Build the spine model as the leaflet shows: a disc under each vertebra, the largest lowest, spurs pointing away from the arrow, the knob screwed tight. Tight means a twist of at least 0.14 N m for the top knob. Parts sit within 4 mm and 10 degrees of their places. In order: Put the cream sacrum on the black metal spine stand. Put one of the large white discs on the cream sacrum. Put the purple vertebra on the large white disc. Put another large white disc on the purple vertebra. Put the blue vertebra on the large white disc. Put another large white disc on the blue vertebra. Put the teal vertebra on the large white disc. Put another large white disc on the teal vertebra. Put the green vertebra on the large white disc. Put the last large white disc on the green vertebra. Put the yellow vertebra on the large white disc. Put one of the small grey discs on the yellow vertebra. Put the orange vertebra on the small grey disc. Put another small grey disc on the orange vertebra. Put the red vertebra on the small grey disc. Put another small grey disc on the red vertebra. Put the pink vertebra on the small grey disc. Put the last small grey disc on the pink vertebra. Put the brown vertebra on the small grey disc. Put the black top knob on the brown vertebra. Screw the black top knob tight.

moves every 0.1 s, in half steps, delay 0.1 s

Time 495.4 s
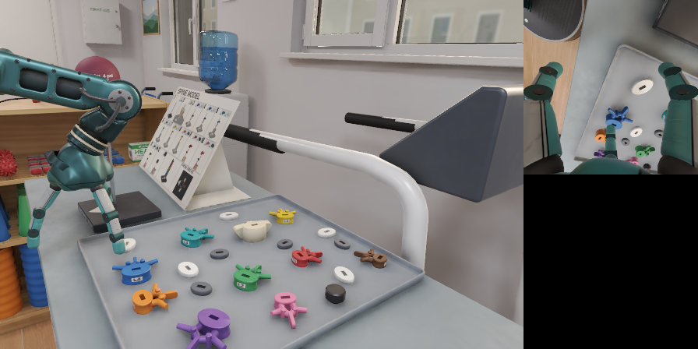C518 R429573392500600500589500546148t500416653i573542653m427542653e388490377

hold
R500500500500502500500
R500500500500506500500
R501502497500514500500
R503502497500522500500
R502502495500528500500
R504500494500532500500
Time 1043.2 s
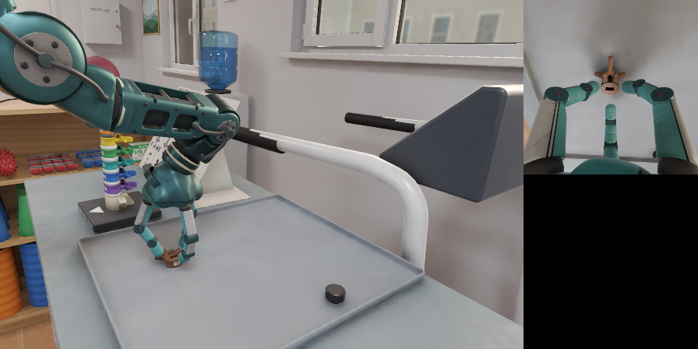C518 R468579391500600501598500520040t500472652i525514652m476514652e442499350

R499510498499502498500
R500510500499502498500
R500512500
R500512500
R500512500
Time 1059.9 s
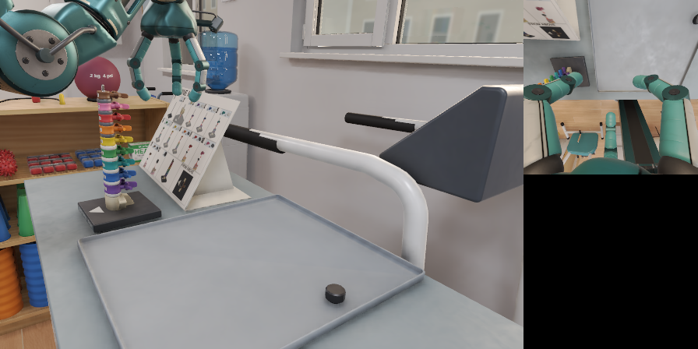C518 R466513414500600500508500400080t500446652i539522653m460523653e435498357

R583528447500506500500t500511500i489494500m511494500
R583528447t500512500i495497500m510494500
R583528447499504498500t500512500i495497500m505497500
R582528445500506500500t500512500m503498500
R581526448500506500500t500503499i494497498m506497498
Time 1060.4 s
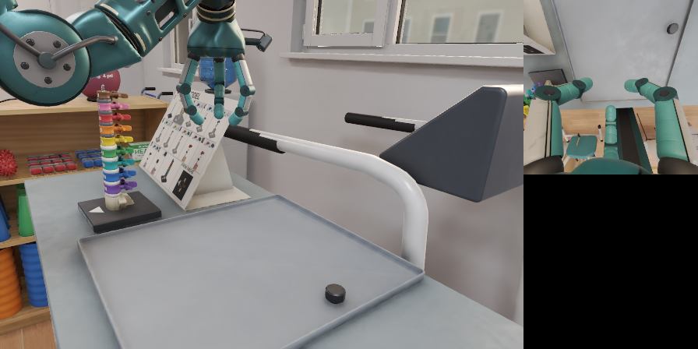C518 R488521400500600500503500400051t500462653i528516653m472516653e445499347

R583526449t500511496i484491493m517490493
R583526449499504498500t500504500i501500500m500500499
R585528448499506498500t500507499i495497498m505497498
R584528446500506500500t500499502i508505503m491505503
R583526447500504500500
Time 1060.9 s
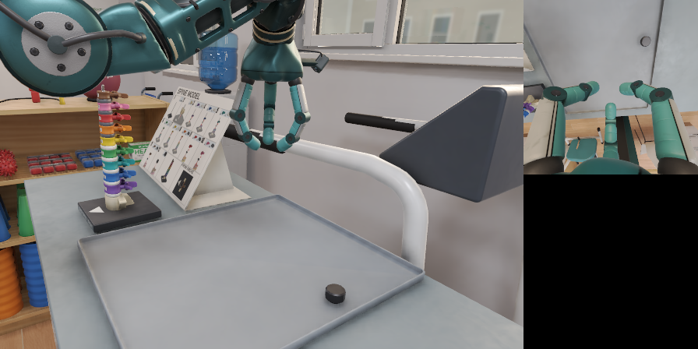C518 R510528386500600500499500400033t500472651i520512650m480512650e454495340

R583526449501504497500
R583528449501504497500i503502501
R577526454499504498500
R566522460499504498500
R545516472
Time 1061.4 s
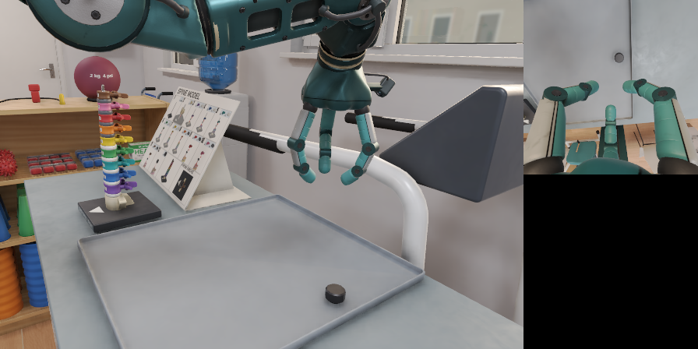C518 R531535373500600500495500400043t500470652i526515652m474515652e467485334

R527510481500502500500
hold
R504500499
hold
hold
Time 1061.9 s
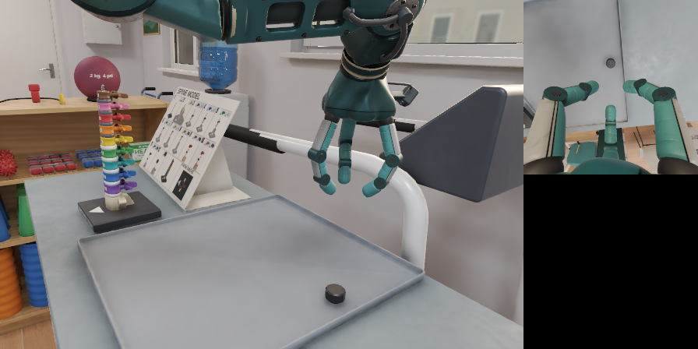C518 R536537369500600500494500400043t500470652i526515652m474515652e472478332

hold
R500506500e497512499
R500518500e497524499
R498532501e497536499
R500540500e497542499
R500552500e497548499
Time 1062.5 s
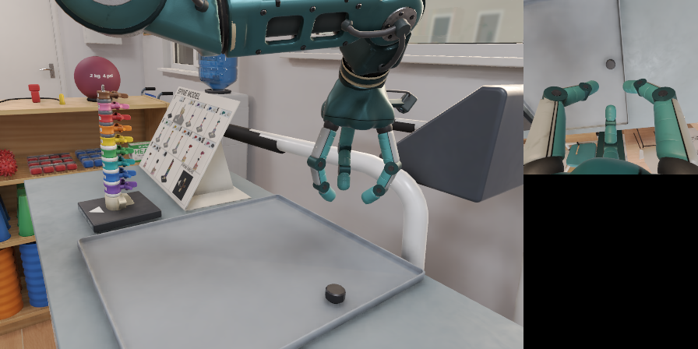C518 R536541369500600500494500400043t500470652i526515652m474515652e472483332

R500560500e499548498
R500556500e500548500
R500550500e500548500
R500544500e498548501
R500546500e498548501
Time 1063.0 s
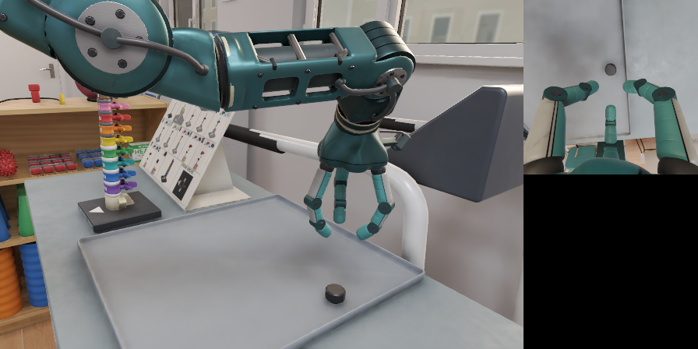C518 R536555369500600500494500400043t500470652i526515652m474515652e472495332

R500544500e500546500
R500546500e500546500
R500544500e500546500
R500546500e500546500
R500544500e500546500
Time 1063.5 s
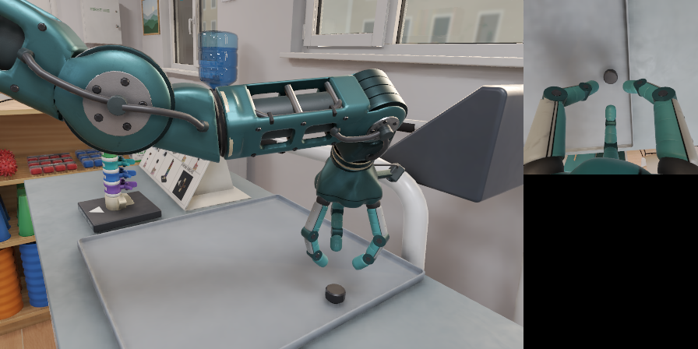C518 R536567369500600500494500400043t500470652i526515652m474515652e472507332

R500542500e498548501
R500536500e498548501
R500524500e498536501
R500510500
hold
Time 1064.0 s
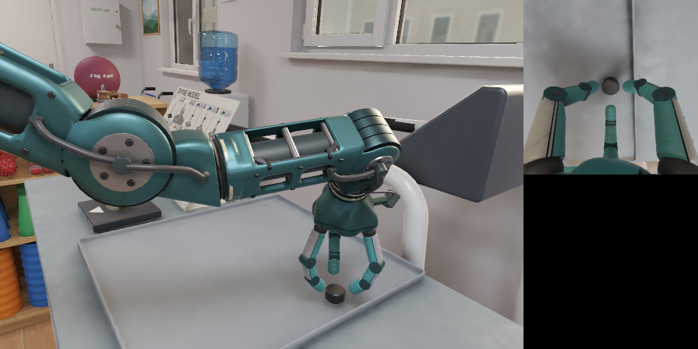C518 R536577369500600500494500400043t500470652i526515652m474515652e472519332

hold
hold
hold
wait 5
R500502500
R500506500
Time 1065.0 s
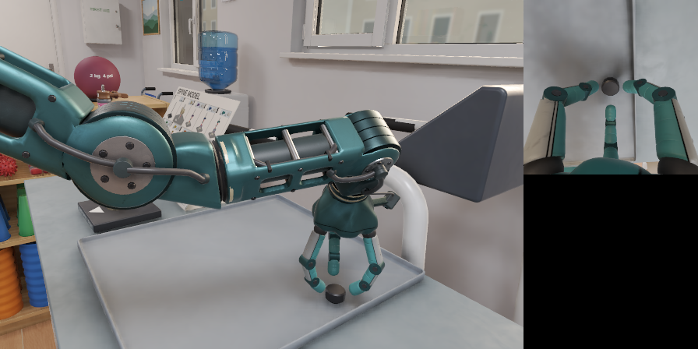C518 R536577369500600500494500400043t500470652i526515652m474515652e472519332

R501510502
R501512502499498498500
R501514502
R500516500
R500516500
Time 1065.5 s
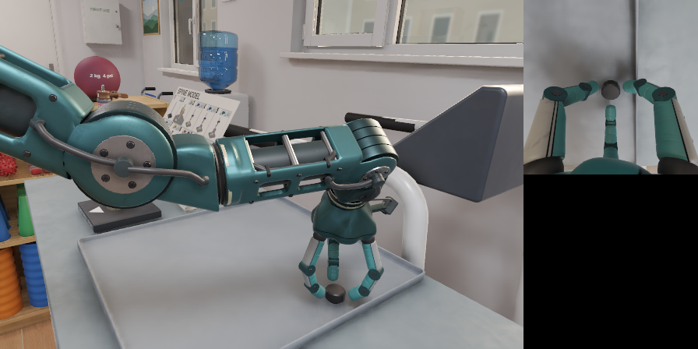C518 R536580369500600500495500400043t500470652i526515652m474515652e472519332

R500514500
R500512500
R500506500
R500504500
hold
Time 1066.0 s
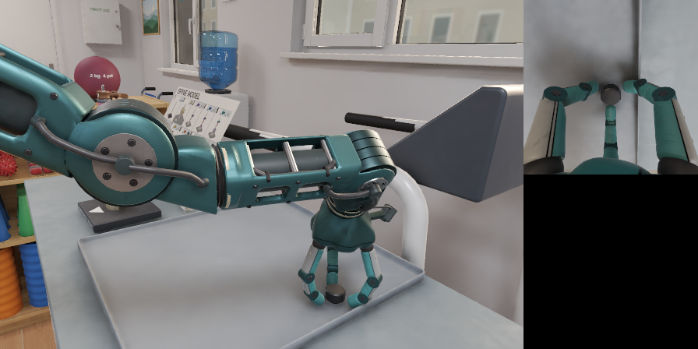C518 R536583369501600500495500400043t500470652i526515652m474515652e472519332

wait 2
Rt500504500i496498500m503498500
hold
Rt500504500m504498500
Rt500504500i496498500m504498500
Rt500504500i496498500
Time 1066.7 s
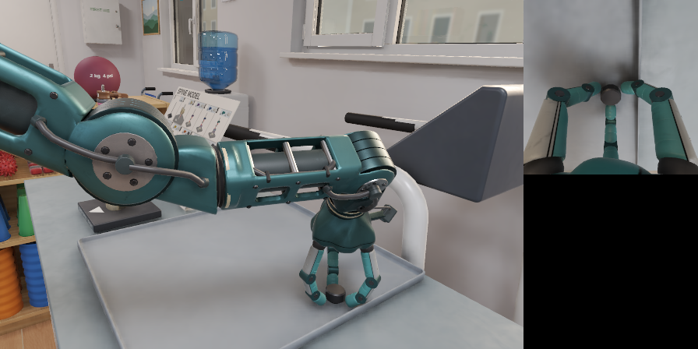C518 R536583369501600500495500400035t500474652i523513652m477513652e472519332

Rt500504500m504498500
Rt500504500i496498500m504498500
Rt500499500i501500500
Rt500501500i499499500m501500500
Rt500504498i495497498m504498498
Ri495497498m503498498
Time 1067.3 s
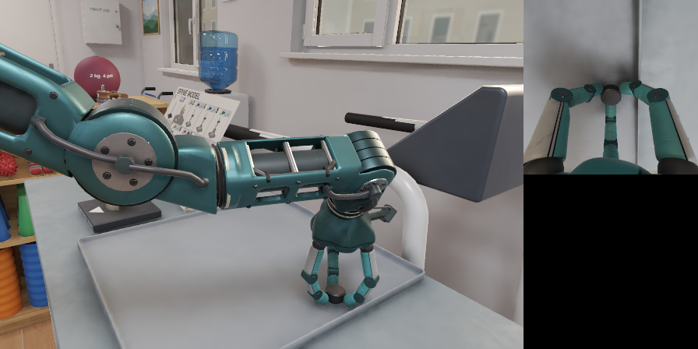C518 R536583369501600500495500400029t500477653i520512653m481511653e472519332

hold
hold
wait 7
R500496500
R500488500e502486499
R500476500e502472499
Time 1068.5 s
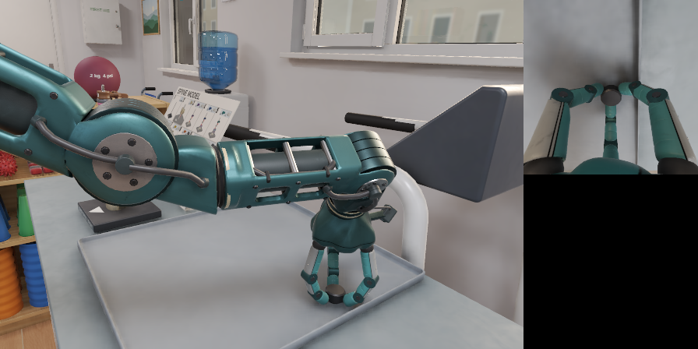C518 R536583369501600500495500400027t500478652i520511652m481511652e472519332

R500462500e500462500
R498454501e499462498
R498446501e499460498
R498450501e499458498
R500454500e502456499
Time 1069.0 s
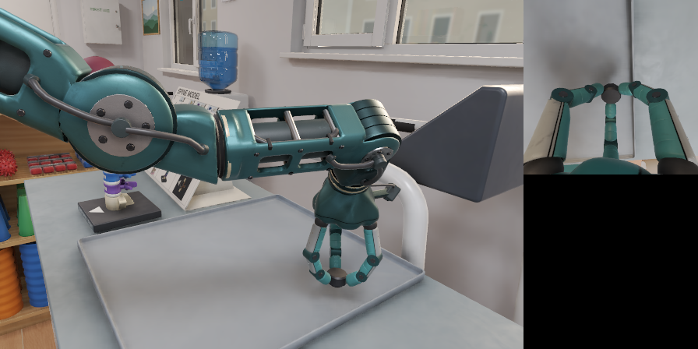C518 R536574370501600500495500400028t500479652i519511652m481511652e472510332

R500458500e502456499
R500458500e502456499
R500458500e501456497
R500456500e501456497
R500456500e502456499
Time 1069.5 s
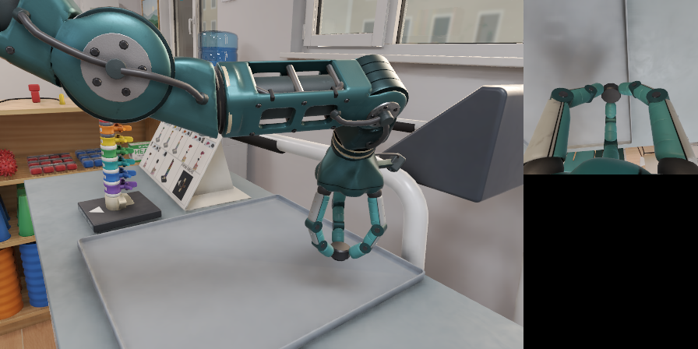C518 R536561370500600500495500400028t500479652i519511652m481511652e472498332

R500456500e499456498
R500458500e499456498
R500456500e500456500
R500456500e502456499
R500458500e502458499
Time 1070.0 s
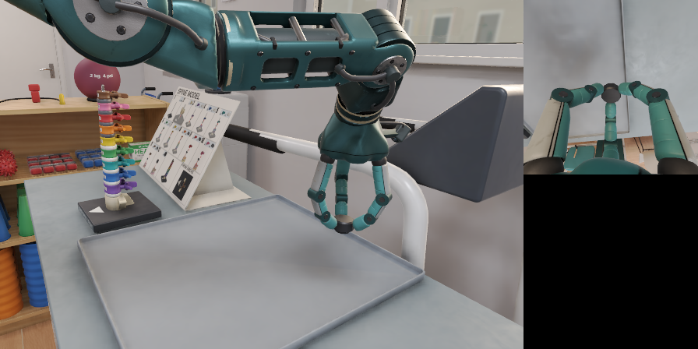C518 R536550370501600500495500400028t500479652i519511652m481511652e472487332

R499468498e502458499
R499480498e502466499
R500492500
hold
hold
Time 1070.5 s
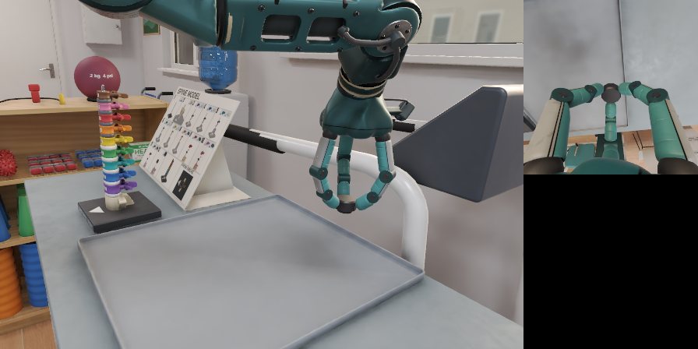C518 R536543369501600500495500400028t500479652i519511652m481511652e472477332

hold
hold
R492496507
R482492515500498500500
R466486530500494500500
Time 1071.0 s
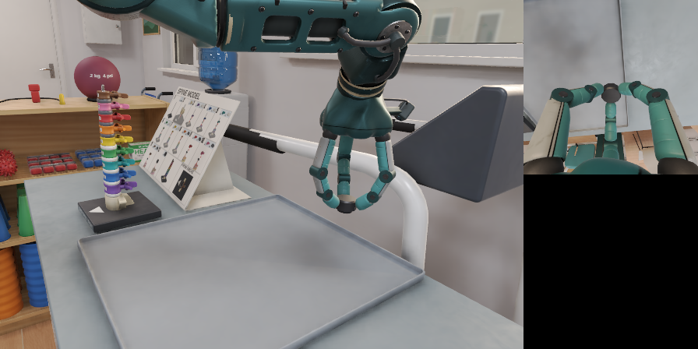C518 R536542370501600500495500400028t500479652i519511652m481511652e472478333

R454480541500492500500
R439476553501490502500
R431472556501490502500
R427470560500488500500
R427468560500488500500t500503500i494497498m505497499
